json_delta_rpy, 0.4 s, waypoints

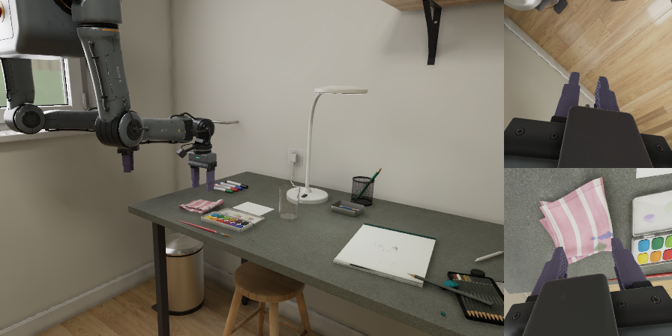R 436 -168 836, -1 0 -100, 6 -100 0, 60. L 389 230 844, 0 0 -100, -79 -62 0, 24. Base. Camera -415 -1075 1199, 76 61 -23, 63 -78 1

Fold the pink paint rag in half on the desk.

{"right": {"position": {"x": 53.3, "y": 59.7, "z": -32.6}, "rotation": {"roll": 0.1, "pitch": -0.4, "yaw": 9.8}, "grip": 0.04}, "left": {"position": {"x": 1.0, "y": 0.7, "z": 0.4}}, "base": {"forward": 0.0, "left": 0.1, "turn_left": 0.0}}
